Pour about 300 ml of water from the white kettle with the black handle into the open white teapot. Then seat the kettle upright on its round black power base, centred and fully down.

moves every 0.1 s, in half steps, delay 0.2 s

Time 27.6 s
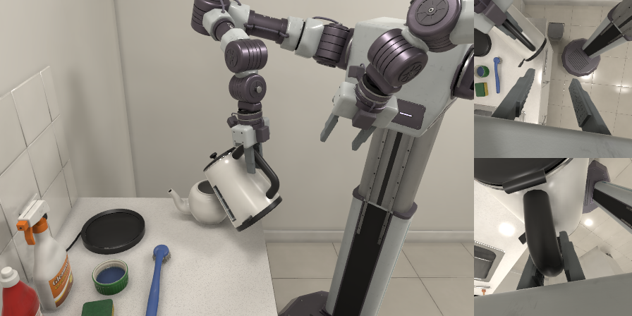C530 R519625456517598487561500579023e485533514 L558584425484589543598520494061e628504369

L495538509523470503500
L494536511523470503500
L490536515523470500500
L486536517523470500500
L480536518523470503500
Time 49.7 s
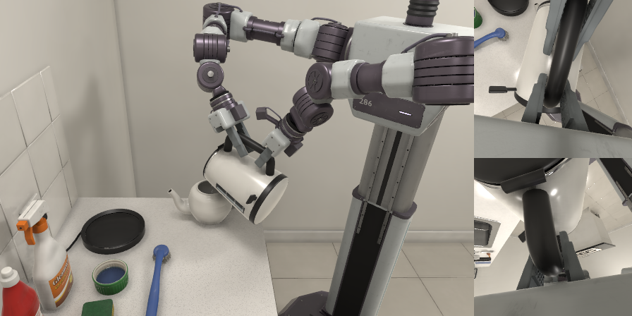C530 R514614458550578462560500580023e490543545 L519615453458584534560498580023e584532384

hold
hold
hold
hold
hold
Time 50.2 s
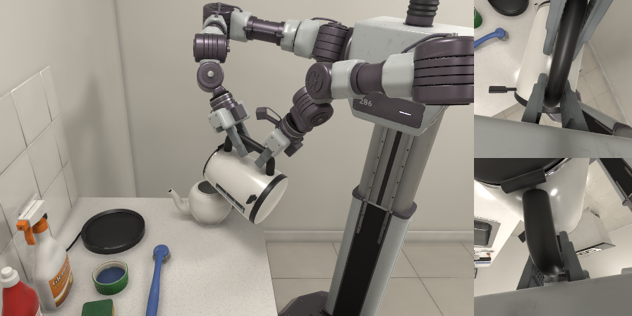C530 R514614458550578462560500580023e490543545 L519615453458584534560498580023e584532384

hold
hold
hold
hold
hold
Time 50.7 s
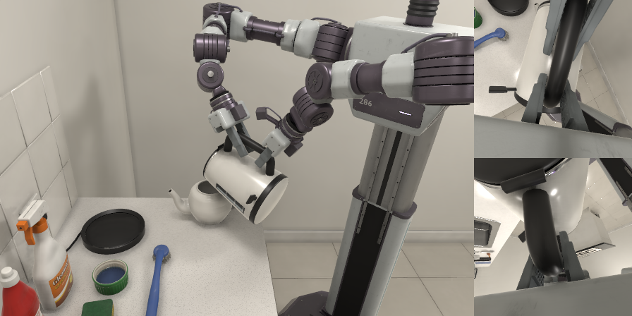C530 R514614458550578462560500580023e490543545 L519615453458584534560498580023e584532384

hold
hold
hold
hold
hold
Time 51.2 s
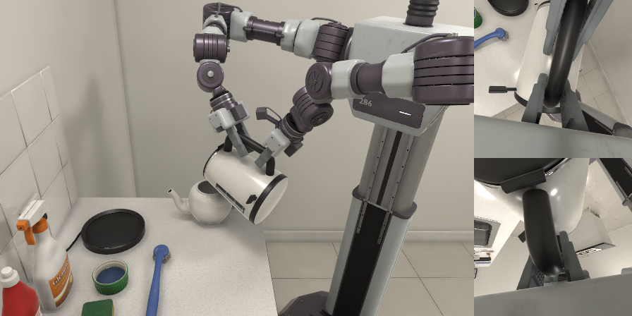C530 R514614458550578462560500580023e490543545 L519615453458584534560498580023e584532384

hold
hold
hold
hold
hold
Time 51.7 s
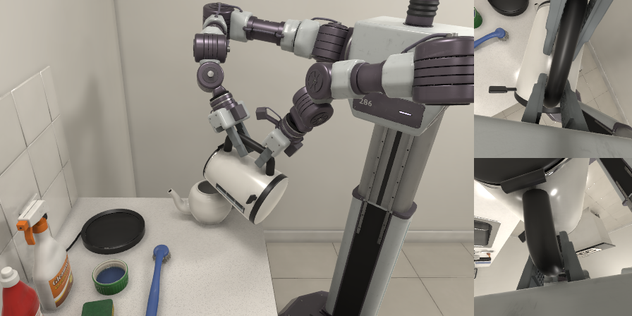C530 R514614458550578462560500580023e490543545 L519615453458584534560498580023e584532384

hold
hold
hold
hold
hold
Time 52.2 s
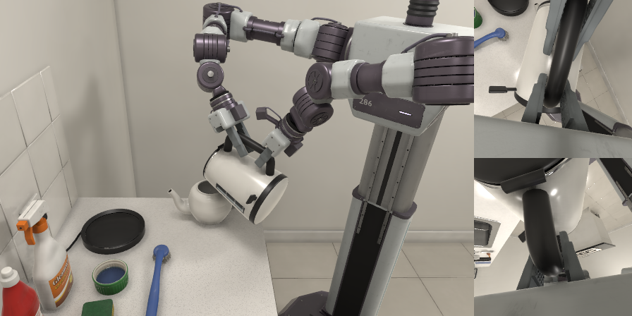C530 R514614458550578462560500580023e490543545 L519615453458584534560498580023e584532384

hold
hold
hold
hold
hold
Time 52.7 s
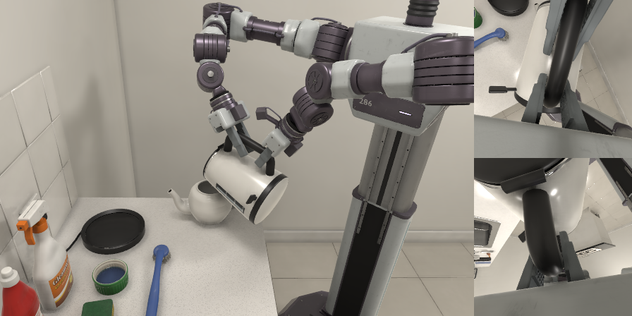C530 R514614458550578462560500580023e490543545 L519615453458584534560498580023e584532384

hold
hold
hold
hold
hold
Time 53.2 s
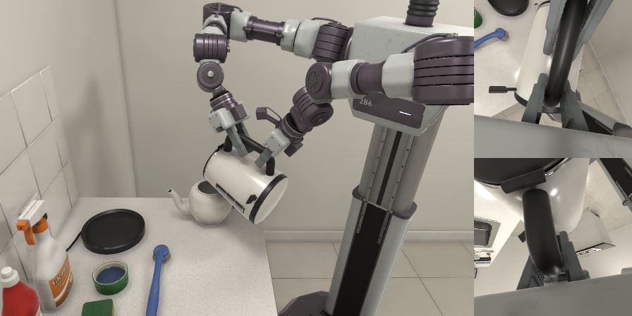C530 R514614458550578462560500580023e490543545 L519615453458584534560498580023e584532384

hold
hold
hold
hold
hold
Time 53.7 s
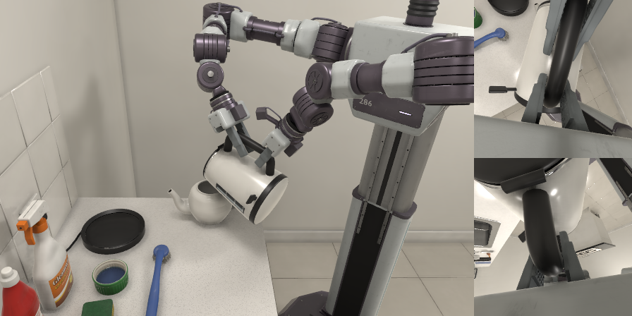C530 R514614458550578462560500580023e490543545 L519615453458584534560498580023e584532384

hold
hold
hold
hold
hold
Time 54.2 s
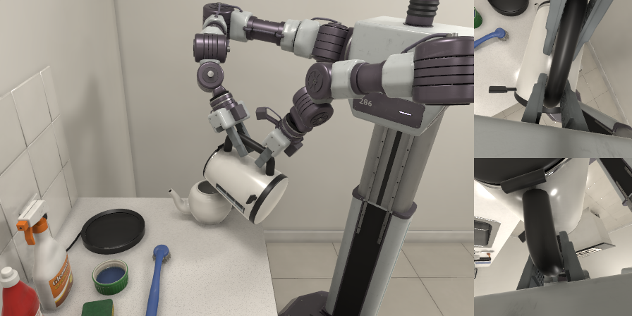C530 R514614458550578462560500580023e490543545 L519615453458584534560498580023e584532384

hold
hold
hold
hold
hold
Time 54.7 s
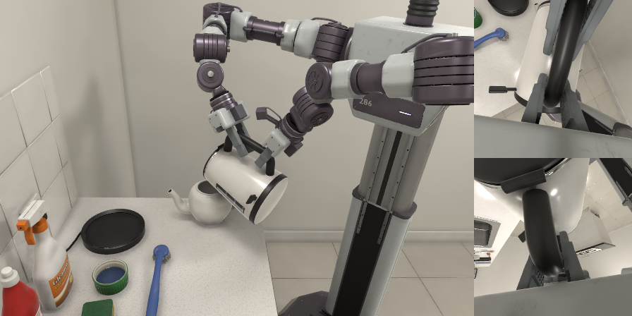C530 R514614458550578462560500580023e490543545 L519615453458584534560498580023e584532384

hold
hold
hold
hold
hold
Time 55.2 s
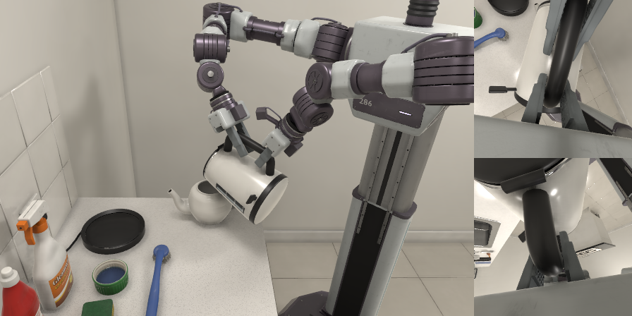C530 R514614458550578462560500580023e490543545 L519615453458584534560498580023e584532384

hold
hold
hold
hold
hold
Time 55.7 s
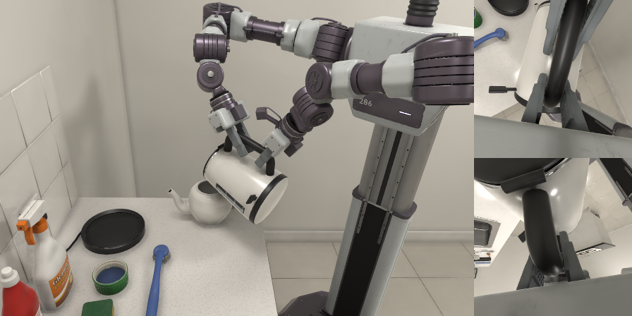C530 R514614458550578462560500580023e490543545 L519615453458584534560498580023e584532384

hold
hold
hold
hold
hold
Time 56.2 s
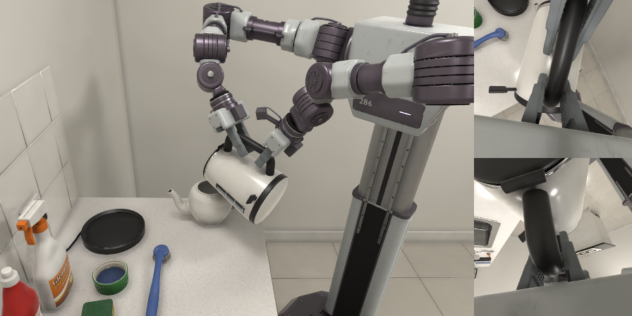C530 R514614458550578462560500580023e490543545 L519615453458584534560498580023e584532384

hold
hold
hold
hold
hold
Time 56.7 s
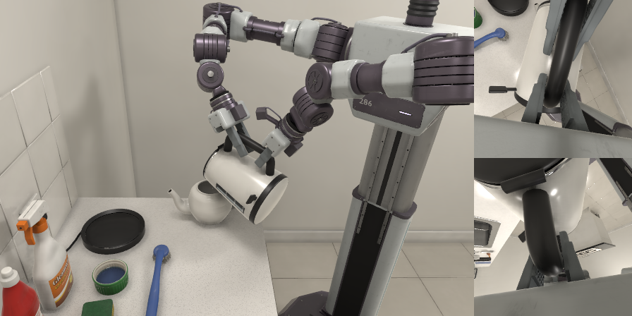C530 R514614458550578462560500580023e490543545 L519615453458584534560498580023e584532384

hold
hold
hold
hold
hold
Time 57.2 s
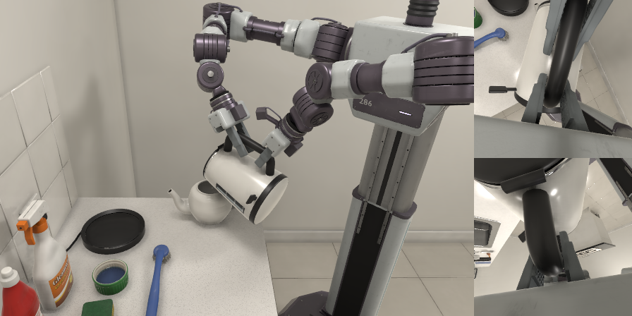C530 R514614458550578462560500580023e490543545 L519615453458584534560498580023e584532384

hold
hold
hold
hold
hold
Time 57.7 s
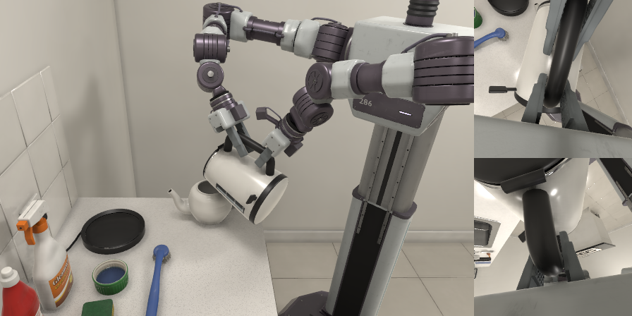C530 R514614458550578462560500580023e490543545 L519615453458584534560498580023e584532384

hold
hold
hold
hold
hold
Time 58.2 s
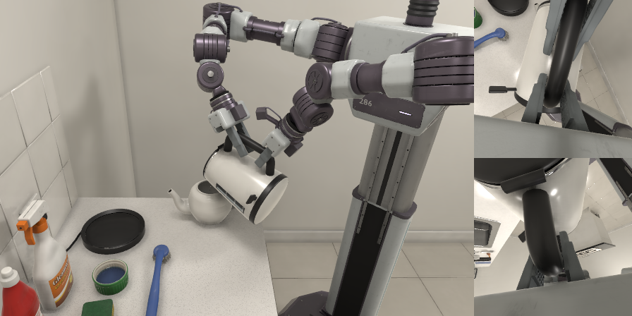C530 R514614458550578462560500580023e490543545 L519615453458584534560498580023e584532384

hold
hold
hold
hold
hold
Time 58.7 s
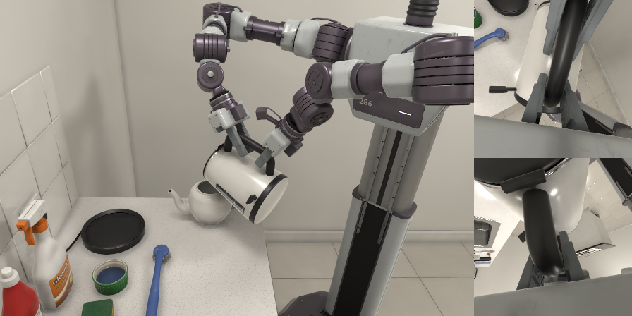C530 R514614458550578462560500580023e490543545 L519615453458584534560498580023e584532384

hold
hold
hold
hold
hold
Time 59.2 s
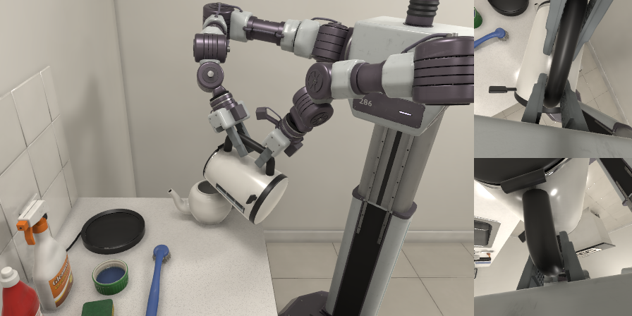C530 R514614458550578462560500580023e490543545 L519615453458584534560498580023e584532384

hold
hold
hold
hold
hold
